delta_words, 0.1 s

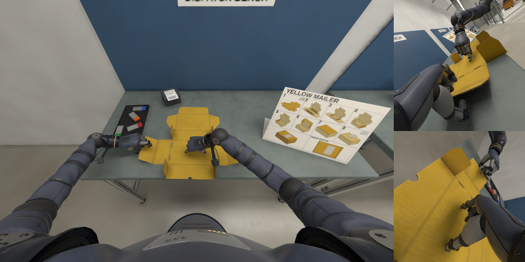R -10 626 353, 1 97 26, -100 0 2, 62, tips 15 -6 125, 15 98 126, 6 44 74, -10 40 66, -21 39 60. L -270 614 361, 49 87 10, -85 50 -17, 30, tips 16 -16 107, 16 -77 107, 6 -44 74, -10 -40 66, -21 -39 59. Base. Head 0 52. Camera 646, 0 78 62, 100 0 0

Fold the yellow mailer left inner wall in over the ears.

R left 3 down 17 away 1 tipaway 0 close 1t500500500i500502500m500500500r500500500l500500500 L right 4 up 1 away 1 tipaway 0 close 2t500498500i500502500m500500499r500500499l501500500 B500500500
